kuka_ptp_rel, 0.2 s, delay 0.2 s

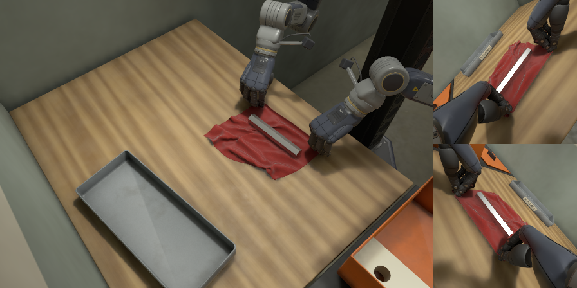R joints 28 14 -47 110 14 -82 -4, 450 -80 836, 1 0 -100, 89 46 1, 0, tips 15 43 126, 22 50 126, 6 49 126, -13 47 122, -28 49 109. L joints 64 41 -97 118 22 -75 33, 428 127 837, 0 1 -100, -96 28 0, 0, tips 15 -49 124, 23 -50 126, 7 -50 126, -13 -47 122, -27 -49 109. Torso joints 553. Base. Camera 927 405 1574, -32 -49 -81, -80 60 -5

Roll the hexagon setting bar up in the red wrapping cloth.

R: PTP_REL {A1 -0.91, A2 2.19, A3 0.39, A4 0.49, A5 0.98, A6 -1.83, A7 1.47}
L: PTP_REL {A1 -2.16, A2 0.92, A3 2.92, A4 0.33, A5 1.51, A6 -1.76, A7 0.04}
